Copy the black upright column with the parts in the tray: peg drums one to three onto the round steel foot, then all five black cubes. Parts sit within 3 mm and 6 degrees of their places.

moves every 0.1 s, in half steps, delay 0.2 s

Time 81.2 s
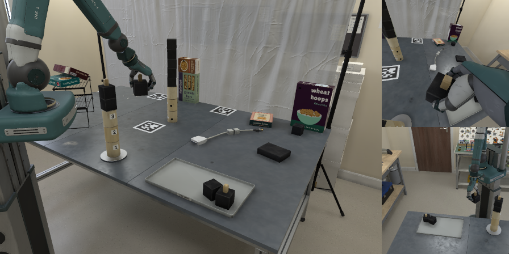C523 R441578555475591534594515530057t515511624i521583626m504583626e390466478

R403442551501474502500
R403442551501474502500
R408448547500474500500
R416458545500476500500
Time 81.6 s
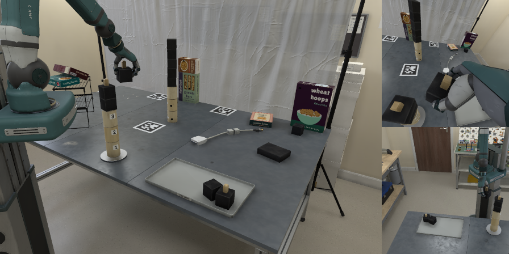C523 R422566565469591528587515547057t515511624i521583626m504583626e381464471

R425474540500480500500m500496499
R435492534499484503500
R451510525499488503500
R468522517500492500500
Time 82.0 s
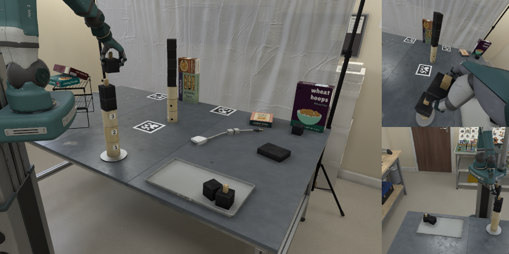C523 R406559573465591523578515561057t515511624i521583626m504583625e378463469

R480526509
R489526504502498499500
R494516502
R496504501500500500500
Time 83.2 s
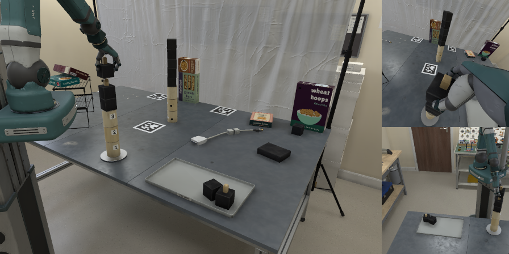C523 R399566576464591522575514565057t515511624i521583626m504583625e379464474

R500510500
R501510502
R500510500
R500510500
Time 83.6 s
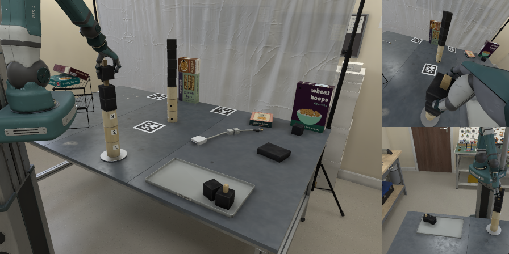C523 R399568575464591523575513565057t515511624i521583626m504583625e380464475

R500510500
R500510500
R499512498
R499512498
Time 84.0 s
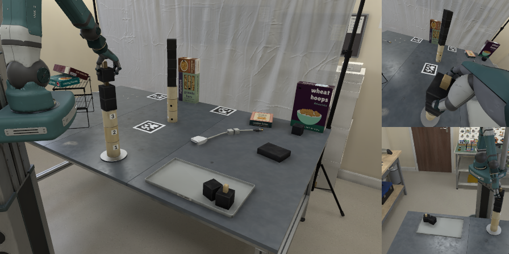C523 R399571576464591523575513565057t515511624i521583626m504583625e380464477

R500510500
R502510499
R502510499
R500510500
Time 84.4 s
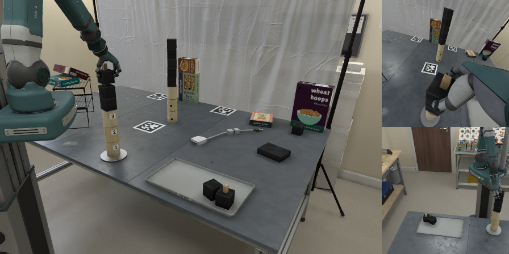C523 R399573575464590523575513565057t515511624i521583626m504583625e381465478

R500510500
R500510500
R502510499
hold
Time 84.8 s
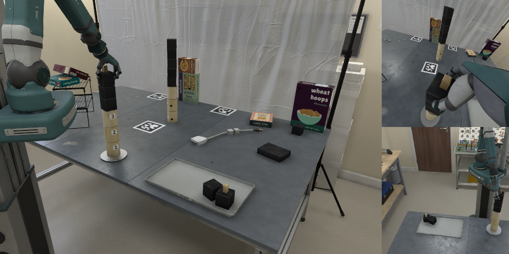C523 R399576575464591523575513565057t515511624i521583626m504583625e381465480

hold
R500502500t499504500
Rt500502500m500499500
R500504500t500499500i500501500m500501500
Rt500498500i500503500m500503500
Rt500496500i500505500m500505500
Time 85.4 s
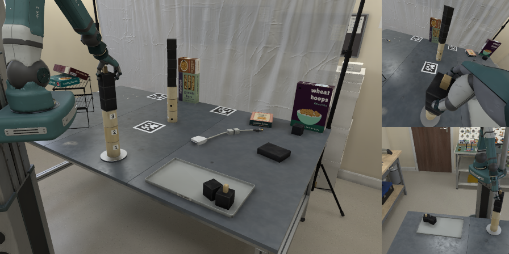C523 R399576575464591523575513565057t515510625i521582626m504583625e381465481

Rt500491500i500509500m500509500
hold
Rt500495500
R502494499t500501500i500499500m500499500
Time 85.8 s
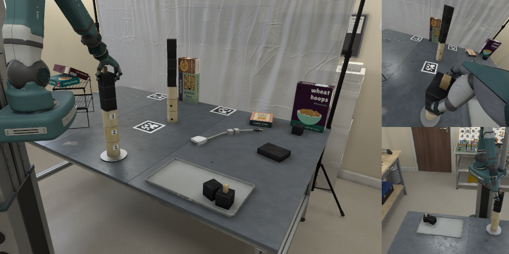C523 R399577575464591523575513565067t515506625i521588626m504588625e381465481

R502474499
R505452496500502500500
R518434490500506500500
R536432482500510500500
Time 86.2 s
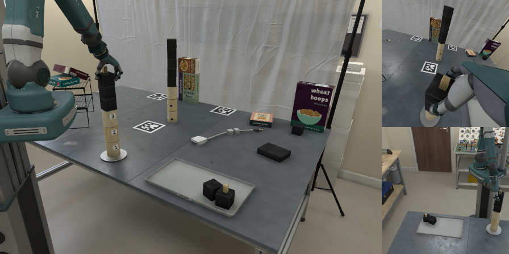C523 R400575576464591523575513565074t515502625i521591626m504591625e381465480

R564460470500518500500
R586496461500524500500
R592528455500526500500
R591548451499524498500
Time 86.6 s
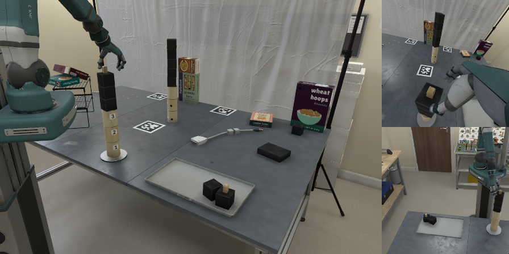C523 R407563572466590526580513559073t515503625i521590626m504591625e379463470

R591554451499524498500
R591556451500526500500
R591556451502526499500
R591554449501524497500
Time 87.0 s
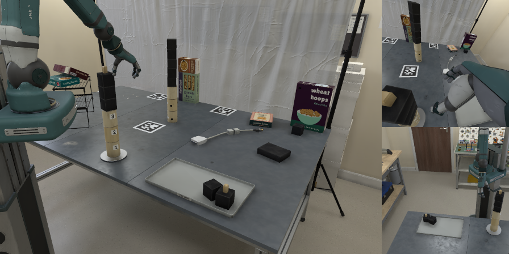C523 R426571562471590532589513543073t515503625i521590626m504591625e382464472

R592554446499524498500
R591556443499524498500
R589556439501524497500
R586554436501524497500
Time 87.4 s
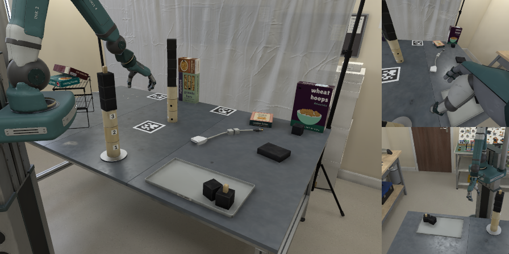C523 R445582553478590538596513526073t515503625i521590626m504590625e391466479

R586554436499524498500
R586556436499524498500
R586556436501524497500
R584556434501522497500
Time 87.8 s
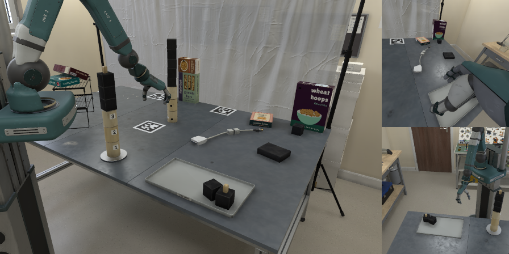C523 R463593541486590541599512508073t515503625i521590626m504590625e404471484

R581556433499522498500
R580556431499520498500
R579558432499520498500
R577558432501520497500
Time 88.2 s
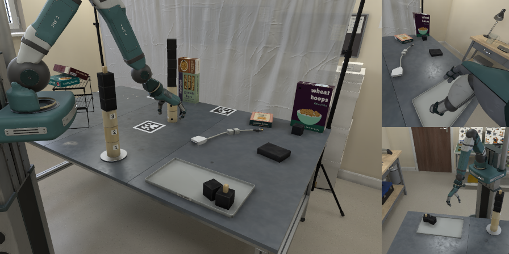C523 R481605529493590544599511492073t515503625i521590626m504590625e419478485

R576558431501520497500
R573558429499518498500
R572558430499518498500
R572560430499518498500
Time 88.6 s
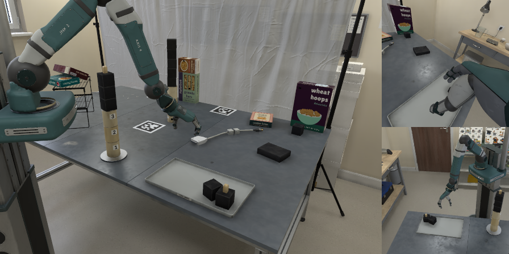C523 R497617515501590544597511477073t515503625i521590626m504590625e433489483

R571562428499516498500
R569562429499516498500
R567560429499516498500
R564558432499514498500
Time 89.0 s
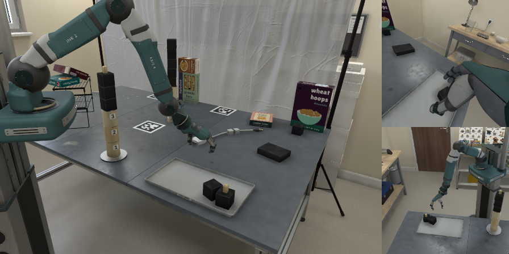C523 R513630501507590544593510465073t515503625i521590626m504590625e445501477

R560554438499512498500
R553546444499510498500
R542540455499508498500
R534536461499508498500
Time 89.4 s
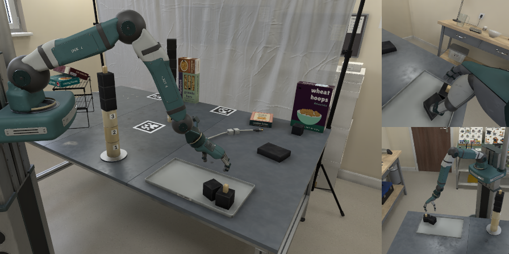C523 R527642488511590543589510456073t515503625i521590626m504590625e454515471

R526530470
R520524479499504498500
R513514487
R504504494
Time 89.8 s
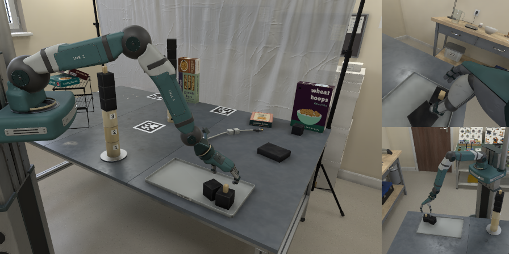C523 R535650480514590542587509451073t515503625i521590626m504590625e458525467

hold
hold
R498522501498498501500t500506500i500494500m500493500
R498544501496496501500t500511500i500489500m500488500
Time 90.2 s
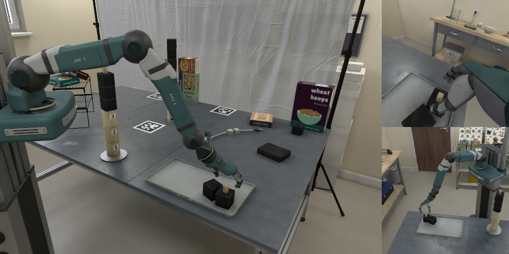C523 R537652479515590542586509450073t515503625i521590626m504590625e458527466

R500546500t500511500i500489500m500488500
R500534500t500510500i500489500m500488500
R499518498500500500500t500510500i500495500m500495500
Ri500494500m500495500
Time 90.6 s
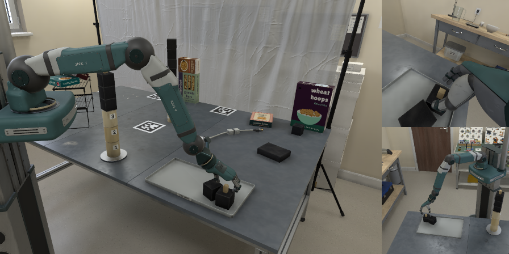C523 R536659479514590541587509452054t516512625i521581626m504580625e460533466

R500500500t500502499i500495499
Rt501513497i500486498m500492499
R500500500t500502500i500498500m500499500
Rt499502500i500498500m500496500
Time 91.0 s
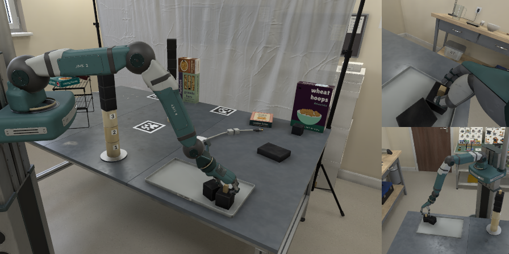C523 R536661479514590541587509452037t516521625i521573626m504573625e460535466

Rt499500501i500498500m500496500
Rt499503500i500496500
Rm500495500
Rt500504500i500497500m500496500
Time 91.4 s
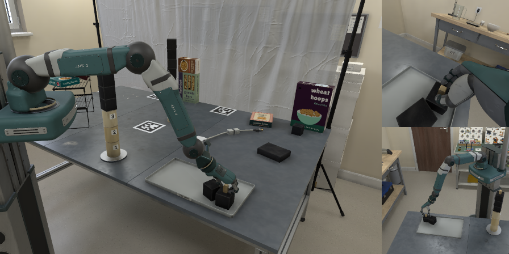C523 R536661479514590541587509452027t515525624i521567625m504568625e460535466

Ri500496500m500496500
Rt500503500m500496500
Rt500503500i500496500m500496500
Rt500504500i500496500m500495500
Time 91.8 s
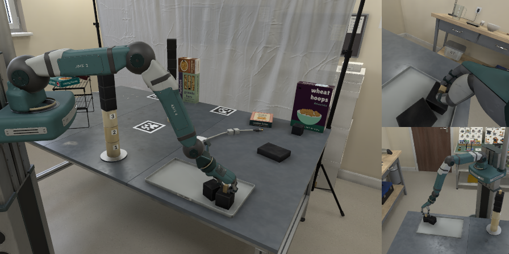C523 R536661479514590541587509452018t515529624i521562625m504562625e460535466

Rt500499500i500496500m500501500
R505500496t500503499i500499499m500500499
R512500492498500501500t500506498i500499499m500499499
R515498489
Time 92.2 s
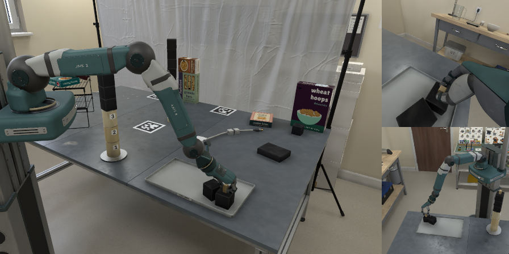C523 R536661479514590541587509452015t515529625i521559626m504559626e460535466

R514498491i500498500m500498500
R509500495i500497499
Rm500497499
R499500498
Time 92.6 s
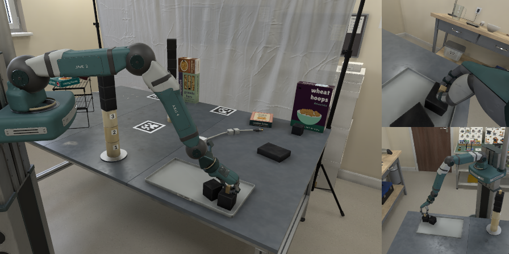C523 R539661477513591540587508452014t515531624i521560625m504560625e460536465

hold
Rt500504500i500498500m500498500
Rt500501500i500499500m500499500
Rt500499500i500501500m500501500
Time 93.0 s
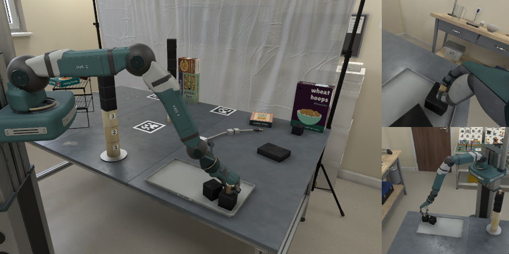C523 R539661477513591540587508452014t515531624i521559625m504560625e460537465

Rt500497500i500503500m500504500
Rt500495500i500506500m500506500
Rt500484500i500518500m500516500
Rt500473500i500528500m500528500
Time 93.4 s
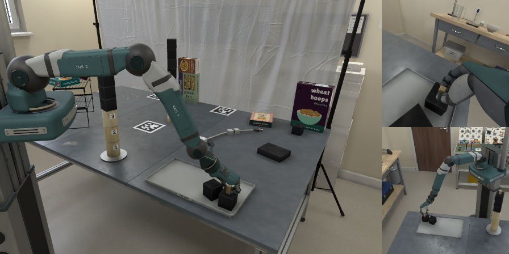C523 R539661477513591540587508452017t515529624i521561625m504561626e460537465

Rt500478500i500525500
Rm501516500
hold
Rm500502500
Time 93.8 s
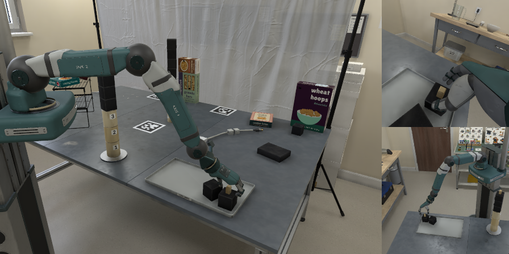C523 R539661477513591540587508452066t515506625i521587626m504587626e460537465

hold
Rm500500499
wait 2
R500516500499500511500t500505500i500495500m500495500
R501532502500502519500
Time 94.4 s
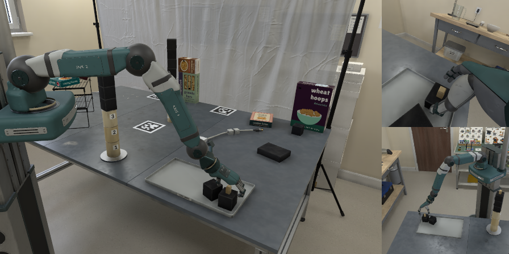C523 R539661477513591540587508452076t515501624i521592625m504592625e460537465

R501538502501502515500i500495500m500495500
R500534500500502506500t500504500i500495500m500495500
R500524500501500502500t500504500i500495500m500495500
R500516500t500504500i500495500m500495500
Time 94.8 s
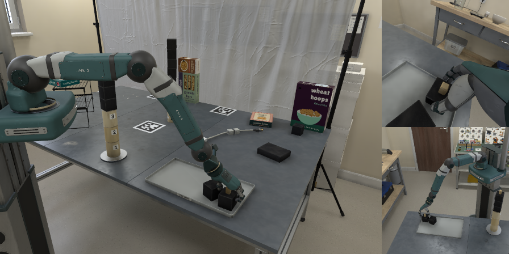C523 R539668477505591540585517451066t515506624i521587625m504587625e461542465

R502508499t500504500i500495500m500495500
R499506498t500499500i500495500m499500500
Rt500502500i500499500m500499500
Rt500506500i500499500
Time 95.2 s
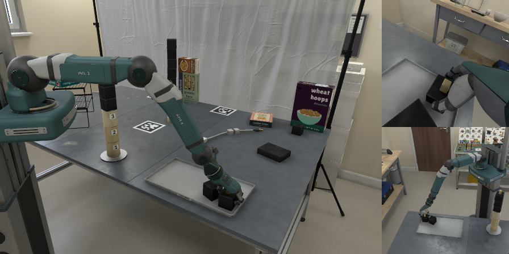C523 R539670477504592540585517451058t515508624i521581625m504582625e461546465

hold
Ri500498500m500498500
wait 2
R500478500
R502452499
R502428499500500500500
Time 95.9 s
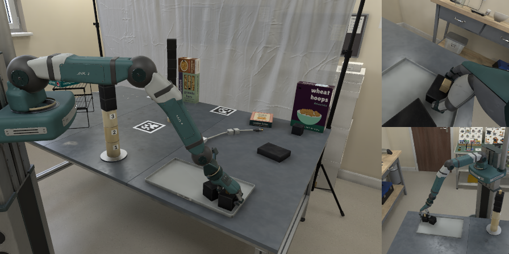C523 R539671477505592540585517451058t515509624i522581626m504582625e461546465

R499414498
R497402503
R489396510500498500500
R476396523500496500500
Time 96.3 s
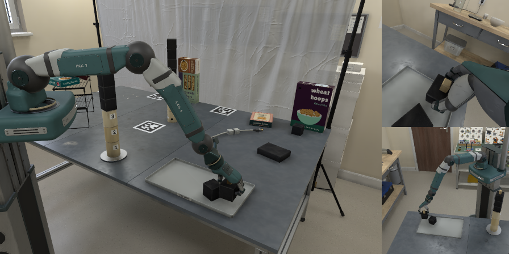C523 R539657477505592540585517451058t515509624i522581626m504582625e460533465

R465402533501494502500
R454412545499490503500
R447420556499488503500
R439428563500488500500
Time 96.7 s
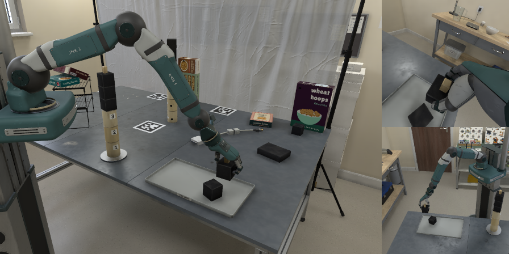C523 R535634480504591540587517453058t515509624i522581626m504582625e453512467

R433434564500486500500
R428438568501484502500
R427440571501484502500
R427444571501484502500
